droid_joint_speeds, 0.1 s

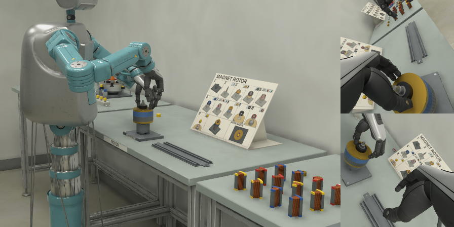R joints 48 66 -38 125 80 -69 0, 410 -230 213, 0 0 -100, 64 77 0, 29, tips 15 16 124, 15 77 126, 7 43 74. L joints 52 16 -67 123 29 -92 46, 370 -30 143, -1 0 -100, -80 60 1, 54, tips 14 -9 124, 21 -78 125, 4 -79 125. Torso joints 371. Base. Camera 430 -2204 551, 2 98 -20, 100 -2 1

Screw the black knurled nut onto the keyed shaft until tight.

[-0.01, 0.01, 0.01, 0.00, 0.01, 0.01, -0.01, 0.69, 0.000, 0.000, 0.000, 0.000, 0.000, 0.000, 0.000, 0.000, 0.000, 0.07, 0.03, 0.09, -0.19, 0.12, 0.14, -0.15, 0.60, 0.004, -0.020, -0.005, 0.000, 0.000, 0.000, 0.000, 0.000, 0.000, 0.000, 0.000, 0.000, 0.00]
